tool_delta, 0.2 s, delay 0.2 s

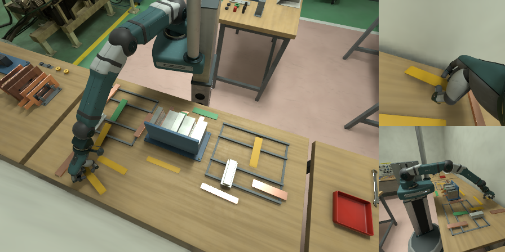R -447 805 215, 13 98 -14, -71 -1 -71, 14, tips 18 25 107, 18 65 108, 6 44 69. Base. Camera 842, -1 87 50, 100 1 0

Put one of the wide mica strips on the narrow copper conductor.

R455503424495505514497t499501498i500496499m500500496 B500500500
